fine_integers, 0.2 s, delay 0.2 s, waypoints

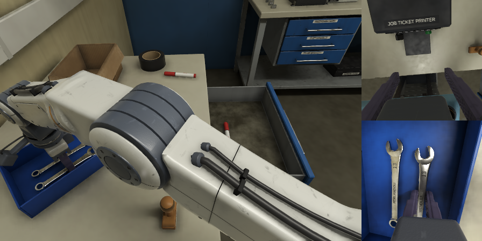R 840 -490 880, 13 -11 -99, -74 65 -17, 13. L 591 -119 1162, 0 0 -100, 0 -100 0, 80. Camera 503 -180 1348, 6 -72 -70, -100 -4 -5
84032,-49015,88048,-12561,27903,-2392,1269,59097,-11861,116169,31414,-10,-5,8000

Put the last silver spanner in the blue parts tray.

84029,-49034,87881,-12558,27903,-2394,870,59084,-11842,116189,31414,-10,-2,8000
